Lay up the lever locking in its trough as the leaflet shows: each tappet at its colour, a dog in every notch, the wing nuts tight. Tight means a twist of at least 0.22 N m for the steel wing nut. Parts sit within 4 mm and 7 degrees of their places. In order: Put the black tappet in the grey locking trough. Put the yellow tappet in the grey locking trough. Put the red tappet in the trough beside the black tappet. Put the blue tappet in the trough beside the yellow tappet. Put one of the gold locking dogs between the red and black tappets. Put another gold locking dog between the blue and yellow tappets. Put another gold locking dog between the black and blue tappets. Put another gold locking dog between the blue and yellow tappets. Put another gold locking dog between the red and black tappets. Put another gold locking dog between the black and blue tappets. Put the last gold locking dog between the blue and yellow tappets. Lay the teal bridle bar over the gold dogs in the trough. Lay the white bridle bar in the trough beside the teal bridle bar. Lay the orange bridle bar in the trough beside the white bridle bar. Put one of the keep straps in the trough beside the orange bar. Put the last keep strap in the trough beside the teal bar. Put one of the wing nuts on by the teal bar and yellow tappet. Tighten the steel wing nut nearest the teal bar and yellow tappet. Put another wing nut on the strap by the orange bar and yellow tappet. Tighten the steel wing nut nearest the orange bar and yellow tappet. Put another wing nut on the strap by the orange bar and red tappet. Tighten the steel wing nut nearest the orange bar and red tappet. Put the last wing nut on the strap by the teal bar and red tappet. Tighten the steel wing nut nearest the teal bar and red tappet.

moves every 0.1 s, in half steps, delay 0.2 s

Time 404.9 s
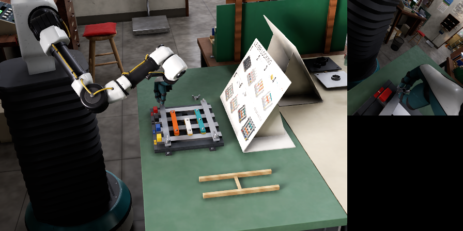C531 R476704625492600502463495593008t515535624i524557625m505559625r490543556l478542551e419674580

R500506502
R498496502
hold
hold
hold
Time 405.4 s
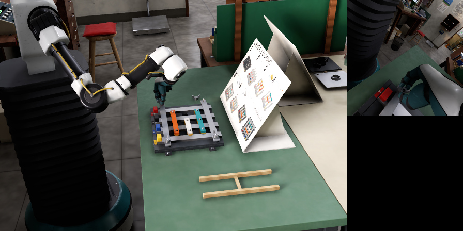C531 R476704625492600502463495593008t515535624i524557625m505558624r490543556l478542551e419674580

hold
hold
hold
R500498502498500502500
R500498502497500504500
R499500504495500503500
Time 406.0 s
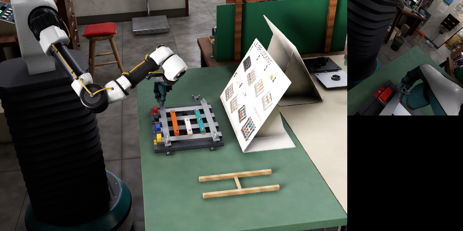C531 R476704625491600502463495593008t515535624i524557625m505558624r490543556l478542551e419674580

R500500502495500503500
R498502502
R498504502
R498506502500500502500
R496506501
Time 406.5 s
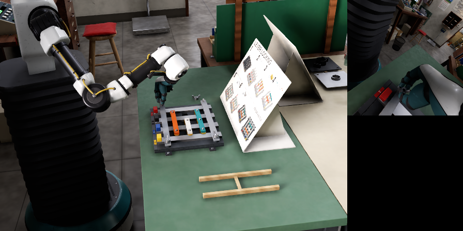C531 R476705625489599499463497593008t515535624i524557625m505558624r490543556l478542551e420675583

R496504501
R496502501
hold
R496498501
hold
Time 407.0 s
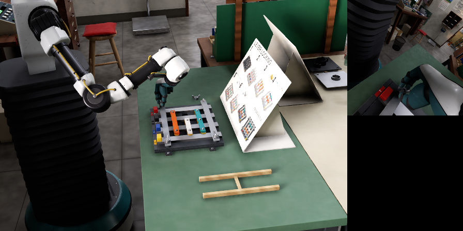C531 R476706625488599499463496593008t515535624i524557625m505558624r490543556l478542551e420676584

hold
R495498505500500498500t502509497i498495498m500495498
R492496509499500496500t500499500i500499500m500499500
R488494518500502490500t500498500i500502500m500502500
R485492525501502486500t500497500i501505500m500505500
R476492530501502484500t501493499i501513500m500512500r500499502l500499501
R469492530501504486500t501483499i500523501m500523501r500497504l501497503
R468492528502504492500t503484498i499522501m501521501r500499505l500499504
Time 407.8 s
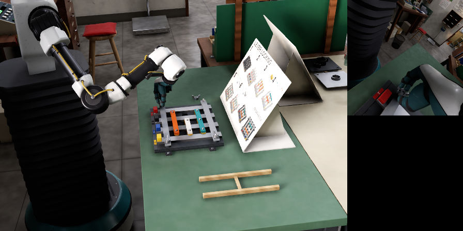C531 R476706627494600499464499593019t514525625i524558625m505560624r490543556l478542551e418677582

R473492523503506496500t504488498r500499503l500499503
R482496519m501506500r500501504l501499506
R488498520500506500500t502499500i500502500
R495498524500506500500t502503500r500501503
R499498526500506500500t502505501i500501500r500500502
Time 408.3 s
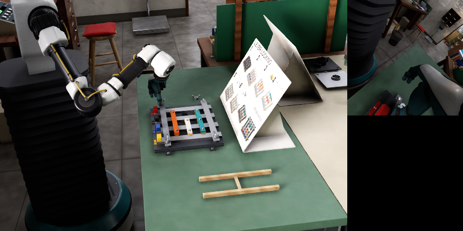C531 R470705633500600500468500595068t515501623i524583626m506584625r490541562l479539557e412678578

R505498526500506500500t501507501
R509496524500506500500t500508501
R517496518500506500500t497509500r500499501
R522498513t496510500
R525498507500504498500t493510500
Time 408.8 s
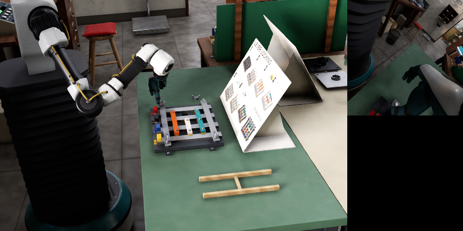C531 R470705637500600499472501596067t519502624i524584626m506584625r490542564l479539559e413681583

R526498501500504498500t490508500r500499501
R524498495500506500500t492504500
R521498488500506500500t492501500
R516498483t494498500
R509498477500504498500t495495500
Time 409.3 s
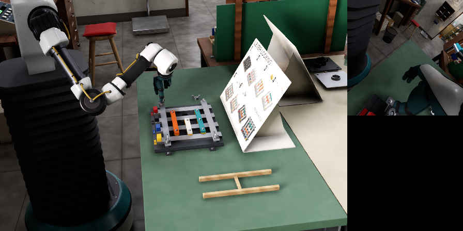C531 R475705638500600500477500597055t517515624i524584626m506584625r490540566l479539559e415682587

R500498478500504498500t496494500
R495498476500506500500t498492500
R488498481500506500500t500491500
R483498484500506500500t502490500
R477498491500506500500t505490500
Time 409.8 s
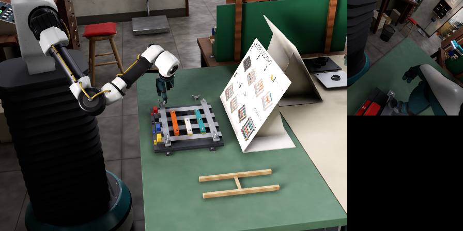C531 R477705634500600500481500598053t510516624i524584626m506584625r490540566l479539559e415679582

R476498497500506500500t507493501
R476498505500506500500t509496501
R479498512500506500500t509500501
R484496519500506500500t509502501
R487496522500506500500t508505500
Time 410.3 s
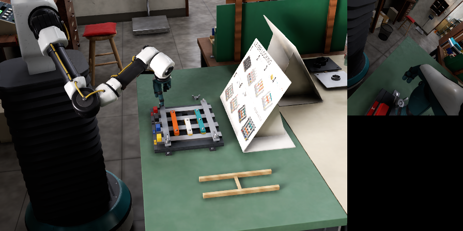C531 R474706632500600500485500599066t510503624i524584626m506584625r490540566l479539559e411675575

R495496524500506500500t507507500
R501498525500506500500t504509500
R507498524500506500500t502509500
R512498521500506500500t499509500
R519496516500506500500t498508500
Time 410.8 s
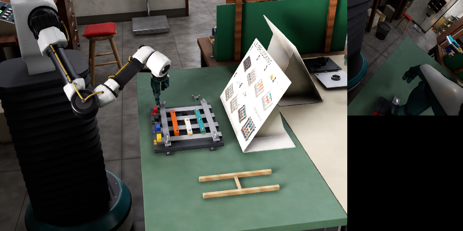C531 R472706636500600500490500599065t520504624i524584626m506584625r490540566l479539559e410679578

R523496509500506500500t496507500
R524498501500506500500t495506500
R524498495t494504500
R520498490498504500500t493502500
R517498485498506500500t493500500
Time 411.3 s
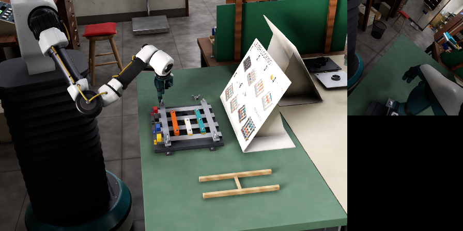C531 R476706639500600500495500600057t520512624i524584626m506584625r490540566l479539559e412682584

R512498480t493497500
R507498477500504498500t494495500
R499498475500504498500t495493500
R491498476500506500500t497492500
R483498482500506500500t499491500
